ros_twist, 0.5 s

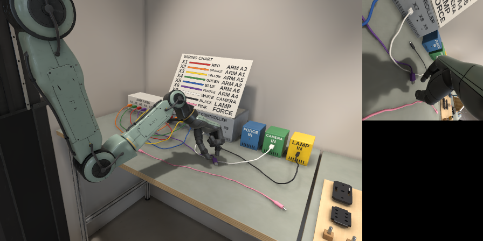R 438 367 58, 38 -32 -87, 64 77 0, 16, tips 19 32 148, 20 81 150, 8 52 89, -13 48 80. Base. Camera 514 -430 493, -24 90 -36, 96 27 4

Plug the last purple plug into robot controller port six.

twist: {linear: {x: 0.015, y: 0.018, z: -0.002}, angular: {x: 0.00, y: 0.00, z: -0.48}}
gripper: {position: 0.015}
thumb: {thumb_x: 0.000, thumb_y: 0.000, thumb_z: 0.000}
index: {index_x: 0.000, index_y: 0.000, index_z: 0.000}
middle: {middle_x: 0.000, middle_y: 0.000, middle_z: 0.000}
ring: {ring_x: 0.000, ring_y: 0.000, ring_z: 0.000}
cmd_vel: {linear: {x: 0.000, y: 0.000}, angular: {z: 0.000}}
